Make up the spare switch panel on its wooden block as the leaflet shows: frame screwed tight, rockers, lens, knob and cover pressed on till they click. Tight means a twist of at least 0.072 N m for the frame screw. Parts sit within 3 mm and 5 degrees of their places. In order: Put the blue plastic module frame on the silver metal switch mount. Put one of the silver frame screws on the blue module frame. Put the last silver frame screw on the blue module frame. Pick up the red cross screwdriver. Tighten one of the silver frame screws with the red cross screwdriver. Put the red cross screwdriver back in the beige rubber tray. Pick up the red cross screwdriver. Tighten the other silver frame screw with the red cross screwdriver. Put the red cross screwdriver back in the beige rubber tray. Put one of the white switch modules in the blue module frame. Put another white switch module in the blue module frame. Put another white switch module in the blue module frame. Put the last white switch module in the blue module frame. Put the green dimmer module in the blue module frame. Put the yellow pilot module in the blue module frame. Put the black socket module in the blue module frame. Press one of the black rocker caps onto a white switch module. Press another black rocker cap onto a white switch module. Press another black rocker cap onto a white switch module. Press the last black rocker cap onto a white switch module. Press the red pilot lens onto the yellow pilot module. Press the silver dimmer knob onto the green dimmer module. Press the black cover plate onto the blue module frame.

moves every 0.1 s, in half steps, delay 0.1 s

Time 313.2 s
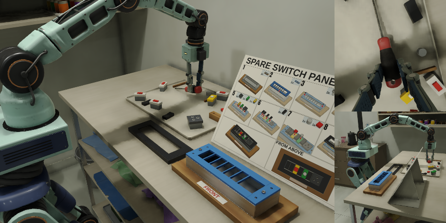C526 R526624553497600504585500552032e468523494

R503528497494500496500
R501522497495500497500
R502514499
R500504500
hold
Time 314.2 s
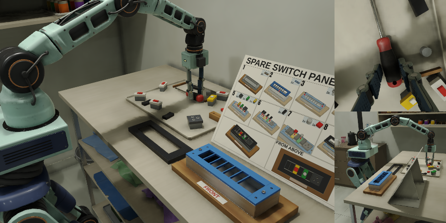C526 R527631552500600500585500552042e468527497

hold
hold
R500488500
R499466498
R505444496
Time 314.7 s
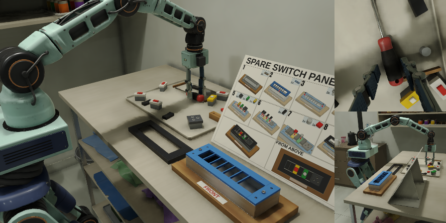C526 R527629552500600500585500552047e467526497

R518432496
R532438494503516501517
R538460494508546504500
R544480492510568505500
R552490491512576505500
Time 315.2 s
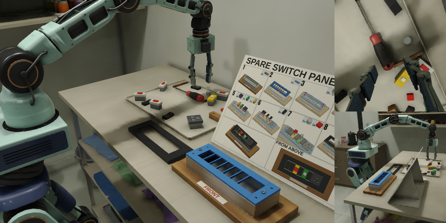C526 R534615551499600504595499532063e468523494

R556496492511574503500
R558500490513574500500
R553502493511572496500
R546500493511570494500
R538506494507552496500
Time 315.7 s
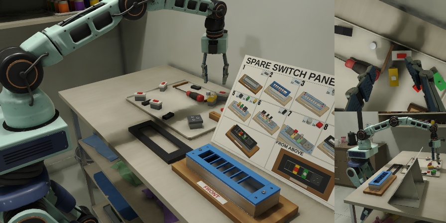C526 R548614549505599513593500463064e473529491

R534516495504526499500
R526520496
hold
hold
hold
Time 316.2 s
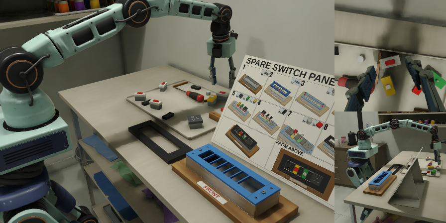C526 R555617548509599515585500447064e475534491

hold
R501518502
R501536504501498497500
R501544504
R501536502502500499500
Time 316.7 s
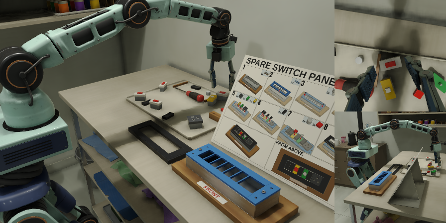C526 R555622548510598515586500448064e475535491

R501526502
R500518500
hold
hold
hold
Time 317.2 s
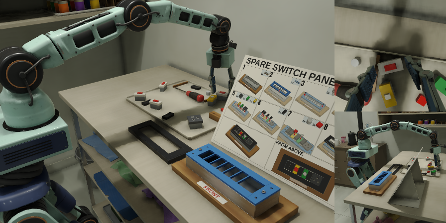C526 R554627549510598516585500448064e476537491

R500500500500500500477
hold
hold
hold
hold
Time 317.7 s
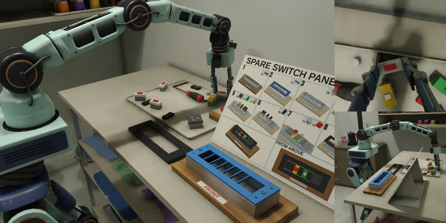C526 R554627549510598516585500448049e476537491

hold
hold
hold
R500474500
R499444498
R492418490
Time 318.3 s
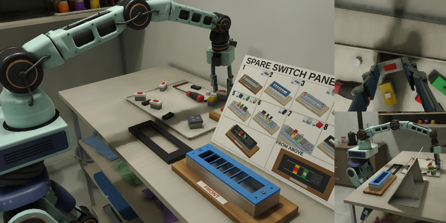C526 R555623549510598516585500448048e476536491

R484410478500498500500
R466418454500490500500
R447434429498480501500
R433458410498474501500
R427480404499472503500e450402438
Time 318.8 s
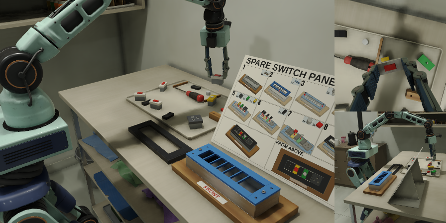C526 R546603537509598517590499457048e468512483

R425496400499472503500
R427500398499472503500
R430502395499472503500
R437500390499472503500
R448500386499470503500
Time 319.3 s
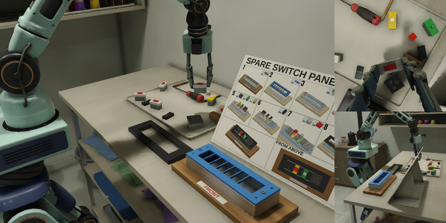C526 R526601509505598519598499481048e455489465

R460502383496470501500
R472502376498470501500
R484502375499470503500
R499502374499472503500
R512500376498472501500
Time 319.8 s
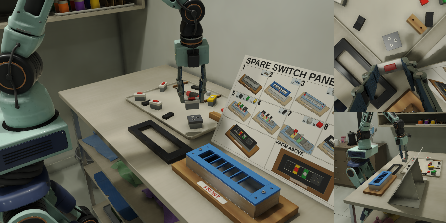C526 R518601476499598519600499509048e448482449

R523500377498472501500
R530500379498474501500
R536500379498474501500
R538500378499474498500
R536502379499472498500
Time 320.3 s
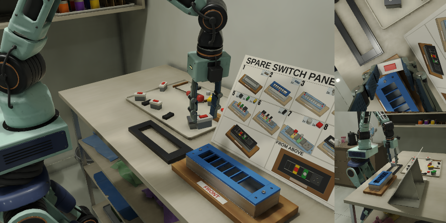C526 R525601443494598517594500534048e454485436

R535504381497472499500
R532508391498474501500
R528514407500478500500
R520526432499486498500
R512532460
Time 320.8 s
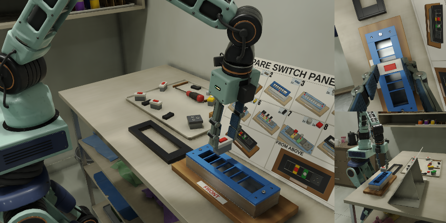C526 R534604414490598516583500555048e463495422

R507522483
hold
hold
hold
hold
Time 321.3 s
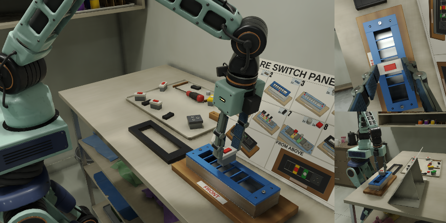C526 R535607410490598515583499556048e465499419

R498504501
R499508503
R499510503
R499510503
R498512501
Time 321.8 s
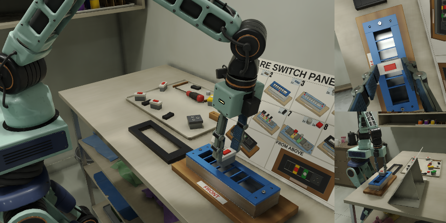C526 R535609411490598515583500556048e466499419

R498512501
R498510501
R500510500
R500510500
R501510502
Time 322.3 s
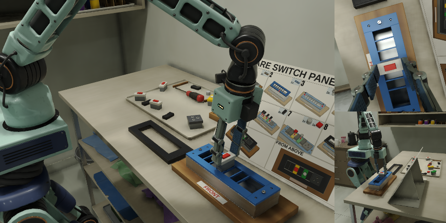C526 R534612411490598515583500556048e466500419

R501510502
R501512502
R500512500
R500512500
R500510500
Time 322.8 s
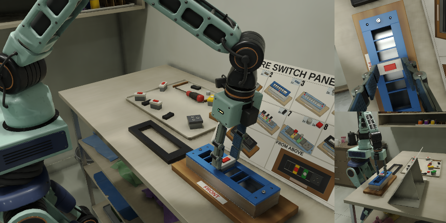C526 R534615411490598515583500556048e467501419

R501510502
R501510502
R500510500
R500506500
R500500500
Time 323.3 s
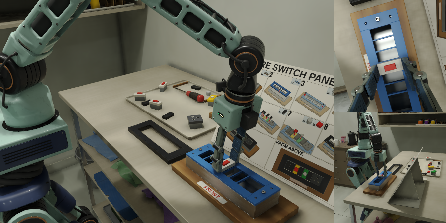C526 R534617411490598515583500556048e468502418

hold
hold
R500500500500500500500
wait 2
R500500500500500500514
R500500500500500500510
hold
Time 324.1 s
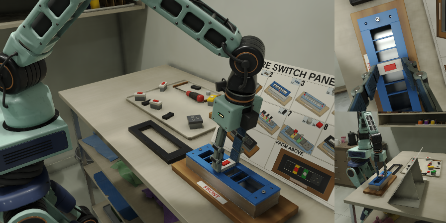C526 R534617411490598515583500556054e468502418

hold
hold
R500484500
R499462503
R488456527500498500500
R475466559500496500505
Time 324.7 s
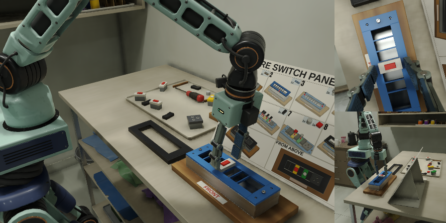C526 R534613411490598515583500556059e467500419

R464480590500492500500
R457488607500486500500
R453496614499486503500
R453498614501488502500
R453500614501488502500
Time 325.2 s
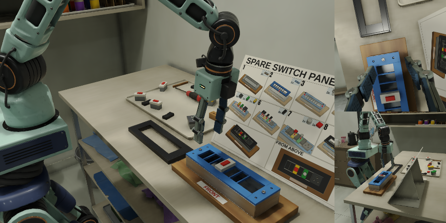C526 R524608435489598514578500563064e459490429

R452500617500488500500
R454500616500488500500
R453500614501488502500
R453500614503488501500
R454500616502486499500
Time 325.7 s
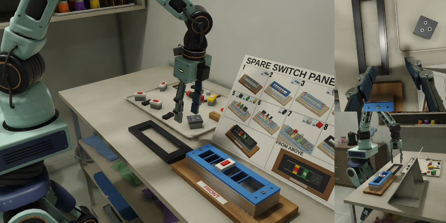C526 R512608466487598512570501571064e453484441

R453500614500488500500
R456500617501488502500
R460500616501488502500
R465500619502488499500
R468500622502488499500
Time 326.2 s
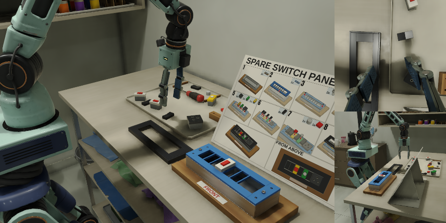C526 R500608497486598510561501579064e451484453

R473500623499488498500
R479500623498488494500
R483500623498488492500
R489500619498488492500e504532577
R494500622498488492500
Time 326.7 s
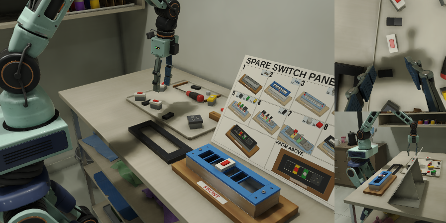C526 R493608530488599507552501586064e454490469

R496500623498488492500
R500500622497488490500
R500502624497488490500
R502506621497486490500
R502516609499488490500
